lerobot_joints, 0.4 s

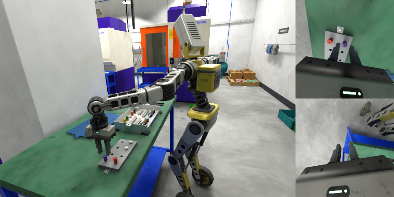R joints 79 95 -72 126 -85 95 -11, 300 -385 147, 0 0 -100, -68 73 0, 24. L joints 99 111 -102 57 89 -86 -125, 120 751 70, 0 0 -100, 95 32 0, 30. Torso joints 425. Base. Camera -376 1051 478, 60 -74 -32, -79 -61 -5
{"right_j1.pos": 79.4, "right_j2.pos": 94.5, "right_j3.pos": -71.9, "right_j4.pos": 126.2, "right_j5.pos": -84.7, "right_j6.pos": 95.5, "right_j7.pos": -10.9, "right_grip.pos": 22, "left_j1.pos": 99.4, "left_j2.pos": 110.7, "left_j3.pos": -101.7, "left_j4.pos": 56.7, "left_j5.pos": 88.9, "left_j6.pos": -85.6, "left_j7.pos": -124.9, "left_grip.pos": 27, "t1.pos": 425.4, "forward.pos": 0.0, "left.pos": 0.0, "turn_left.pos": 0.0}

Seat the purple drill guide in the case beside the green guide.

{"right_j1.pos": 79.4, "right_j2.pos": 94.5, "right_j3.pos": -71.9, "right_j4.pos": 126.2, "right_j5.pos": -84.7, "right_j6.pos": 95.5, "right_j7.pos": -10.9, "right_grip.pos": 22, "left_j1.pos": 100.3, "left_j2.pos": 110.2, "left_j3.pos": -106.5, "left_j4.pos": 56.2, "left_j5.pos": 90.7, "left_j6.pos": -82.1, "left_j7.pos": -124.8, "left_grip.pos": 27, "t1.pos": 425.4, "forward.pos": 0.0, "left.pos": 0.0, "turn_left.pos": 0.0}
